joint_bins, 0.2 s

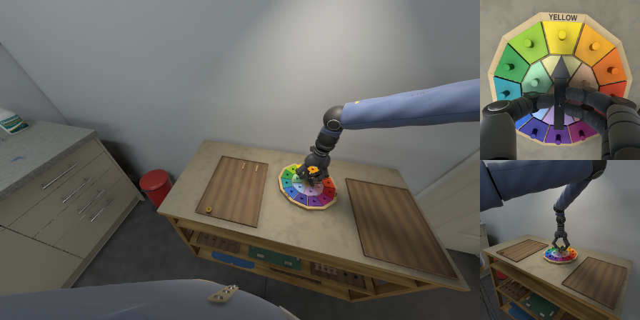R joints 108 25 -128 103 -58 9 -123, 751 -125 56, -1 0 -100, 32 -95 0, 14, tips 0 -19 158, 15 17 160, -15 18 160. Torso joints 715. Base. Camera 134 24 713, 66 25 -70, 35 -94 0

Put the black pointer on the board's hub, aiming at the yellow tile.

127 128 128 127 129 127 128 0 128 128 128 128 128 128 128 128 128 128 128 128 128
